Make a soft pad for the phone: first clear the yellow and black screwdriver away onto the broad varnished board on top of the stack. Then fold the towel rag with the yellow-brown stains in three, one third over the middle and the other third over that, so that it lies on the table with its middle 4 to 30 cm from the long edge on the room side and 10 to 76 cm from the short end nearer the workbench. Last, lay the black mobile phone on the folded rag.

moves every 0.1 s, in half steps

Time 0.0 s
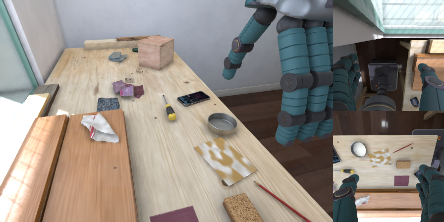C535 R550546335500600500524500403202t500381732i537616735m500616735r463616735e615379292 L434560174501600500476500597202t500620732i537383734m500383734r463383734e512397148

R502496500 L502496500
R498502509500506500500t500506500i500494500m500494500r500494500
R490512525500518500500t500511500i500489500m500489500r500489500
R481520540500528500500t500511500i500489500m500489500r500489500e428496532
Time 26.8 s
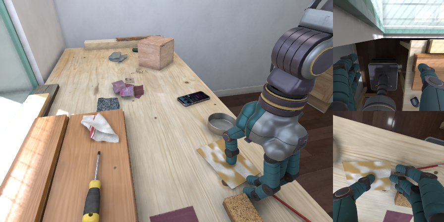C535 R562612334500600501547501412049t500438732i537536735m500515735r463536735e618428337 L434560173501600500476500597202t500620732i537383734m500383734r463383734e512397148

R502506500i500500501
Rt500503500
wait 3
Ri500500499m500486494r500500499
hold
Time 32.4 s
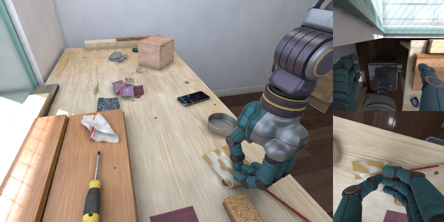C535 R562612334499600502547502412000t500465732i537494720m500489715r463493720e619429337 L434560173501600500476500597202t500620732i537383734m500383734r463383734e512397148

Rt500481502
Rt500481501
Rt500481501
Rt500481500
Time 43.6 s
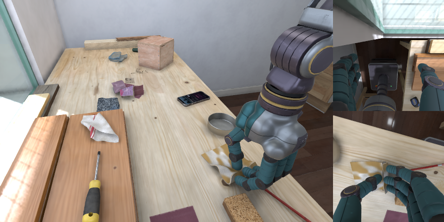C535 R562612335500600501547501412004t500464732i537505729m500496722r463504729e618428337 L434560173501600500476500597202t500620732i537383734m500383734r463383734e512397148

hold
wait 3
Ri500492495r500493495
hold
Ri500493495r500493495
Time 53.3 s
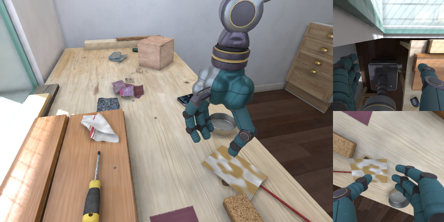C535 R540599359501600499433502574066t500428732i537536735m500522735r463536734e602422339 L434560174501600500476500597202t500620732i537383734m500383734r463383734e512397148

Rm500492499
hold
hold
R508512498
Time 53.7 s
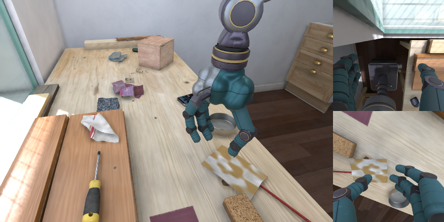C535 R540599359501600499433502574060t500428732i537536735m500516735r463536734e602422339 L434560174501600500476500597202t500620732i537383734m500383734r463383734e512397148

R511530495e491524515
R511544495e493536520
R510544498502502501500e505548521
R508536498e519550518
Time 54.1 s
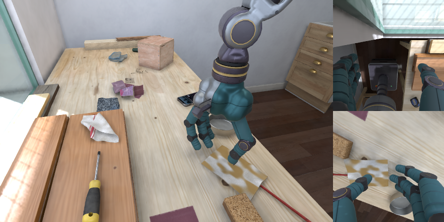C535 R541607358501600499434502575060t500428732i537536735m500516735r463536734e602428342 L434560174501600500476500597202t500620732i537383734m500383734r463383734e512397148

R505524497e518542514
R501512498e511530510
R501508498e502520508
R502508500
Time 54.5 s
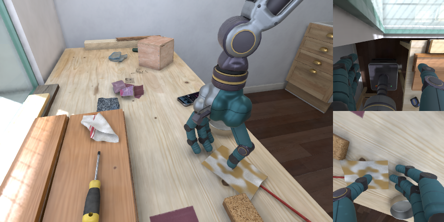C535 R542611358501600499434501575060t500428732i537536735m500516735r463536734e605434344 L434560173501600500476500597202t500620732i537383734m500383734r463383734e512397148

R502506500
hold
Ri500501500
Ri500502500
hold
Ri500502501
Rt500516500
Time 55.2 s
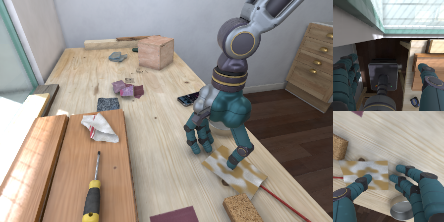C535 R542612358501600499434501575060t500428732i537537734m500515735r463536734e605435344 L434560174501600500476500597202t500620732i537383734m500383734r463383734e512397148

hold
Rt500513500i500501501
Ri500500501
Ri500499500
Ri500498500
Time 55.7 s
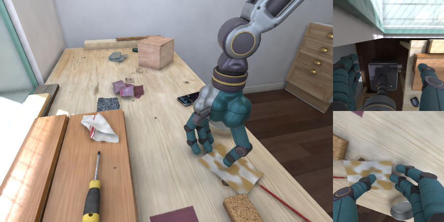C535 R542612358501600499434501575046t500441732i537537735m500515735r463536734e605434344 L434560174501600500476500597202t500620732i537383734m500383734r463383734e512397148

Ri500498499
hold
hold
Ri500501500
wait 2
Rm500487494
hold
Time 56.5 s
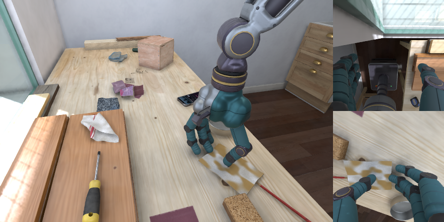C535 R542612358501600499434501575039t500441732i537536734m500509732r463536734e605435344 L434560174501600500476500597202t500620732i537383734m500383734r463383734e512397148

Rm500489494
Rm500493495
Rm500495495
Rm500495495
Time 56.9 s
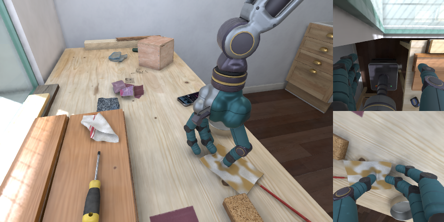C535 R542612358501600499434501575029t500441732i537536734m500499725r463536734e605435344 L434560174501600500476500597202t500620732i537383734m500383734r463383734e512397148

hold
hold
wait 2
R502496500502500501500
R501492498505500503500
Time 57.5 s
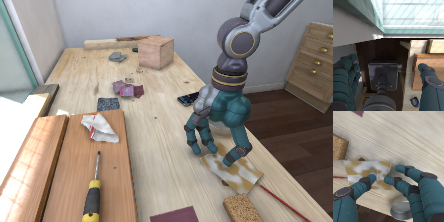C535 R542612358501600500434501575027t500442732i537536734m500497723r463536734e605434344 L434560174501600500476500597202t500620732i537383734m500383734r463383734e512397148

hold
hold
hold
hold
Ri500490499m500499500r500491500
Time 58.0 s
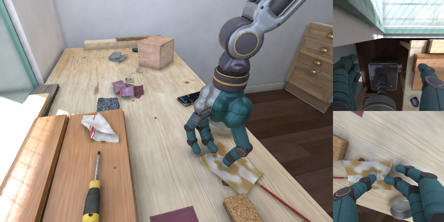C535 R542612358500600501434499575027t500442732i537536734m500497723r463536734e605433343 L434560174501600500476500597202t500620732i537383734m500383734r463383734e512397148

Ri500488498r500489498
Ri500488498r500488498
Ri500488497r500488497
Ri500489498r500489498
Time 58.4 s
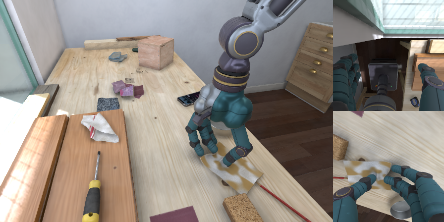C535 R542612358500600501434499575026t500442732i537520732m500496722r463520732e605433343 L434560174501600500476500597202t500620732i537383734m500383734r463383734e512397148

Ri500489498r500489498
Ri500490497r500490497
Ri500489497r500489497
Ri500490497r500490497
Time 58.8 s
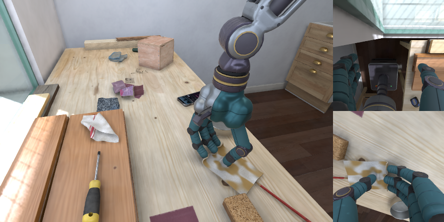C535 R542612358500600501434499575026t500442732i537508729m500496722r463509729e605433343 L434560174501600500476500597202t500620732i537383734m500383734r463383734e512397148

Rr500492498
hold
hold
hold
Rm500513507
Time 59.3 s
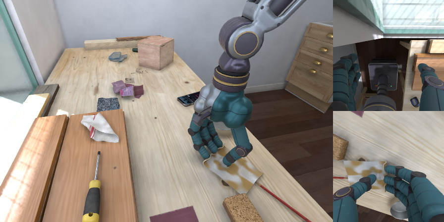C535 R542612358500600501434499575025t500442732i537502727m500496722r463501727e605433343 L434560174501600500476500597202t500620732i537383734m500383734r463383734e512397148

hold
Rm500514507
Rm500510505
Rm500508504
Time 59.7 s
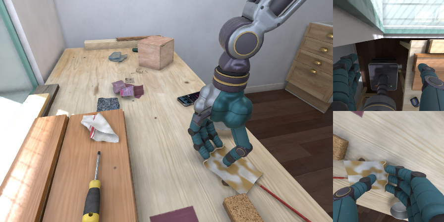C535 R542612358500600501434499575041t500442732i537502727m500512731r463501727e605433343 L434560174501600500476500597202t500620732i537383734m500383734r463383734e512397148

Rm500506503
hold
hold
hold
Rm500486494
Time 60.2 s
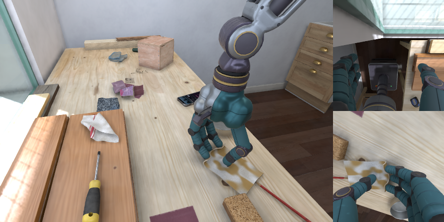C535 R542612358500600501434499575047t500442732i537502727m500518734r463501727e605433343 L434560174501600500476500597202t500620732i537383734m500383734r463383734e512397148

hold
Rm500486494
Rm500489494
Rm500492495
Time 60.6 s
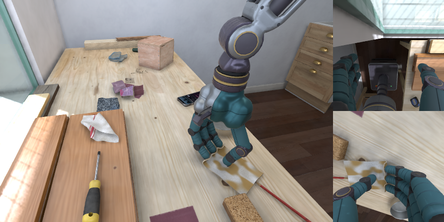C535 R542612358500600501434499575030t500442732i537502727m500501727r463501727e605433343 L434560174501600500476500597202t500620732i537383734m500383734r463383734e512397148

Rm500494495
Rm500496496
Rm500497497
hold
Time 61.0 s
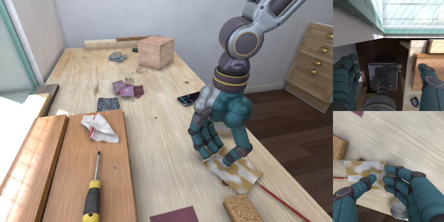C535 R542612358500600501434499575024t500442732i537502727m500494721r463501727e605433343 L434560174501600500476500597202t500620732i537383734m500383734r463383734e512397148

hold
Rt500503500i500497497r500497497
Rt500516500i500494495m500497497r500494495
Ri500494495r500494495
Ri500495496r500495496
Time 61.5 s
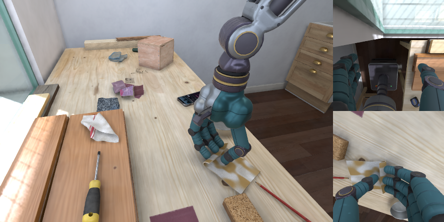C535 R542612358500600501434499575011t500453732i537497722m500492718r463496722e605433343 L434560174501600500476500597202t500620732i537383734m500383734r463383734e512397148

hold
hold
hold
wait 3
R502494500
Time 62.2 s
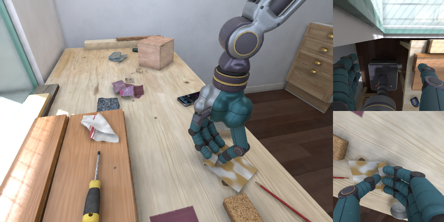C535 R542612358500600501434499575006t500457732i537494720m500491718r463494720e605433343 L434560174501600500476500597202t500620732i537383734m500383734r463383734e512397148

R502490500
R502486500
R504486499
hold
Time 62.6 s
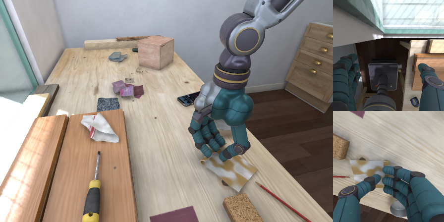C535 R542610358500600501434499575005t500458732i537494720m500491718r463494720e605432343 L434560174501600500476500597202t500620732i537383734m500383734r463383734e512397148

hold
hold
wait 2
R494482508
R485470516
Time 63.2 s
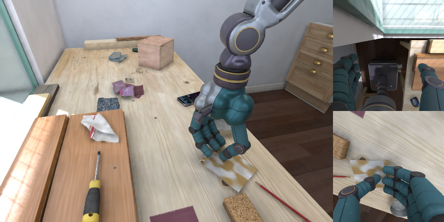C535 R542609359500600501434499575005t500458732i537494720m500491718r463494720e605431342 L434560174501600500476500597202t500620732i537383734m500383734r463383734e512397148

R477468524498500499500
R478480526
R486490518
R496494507
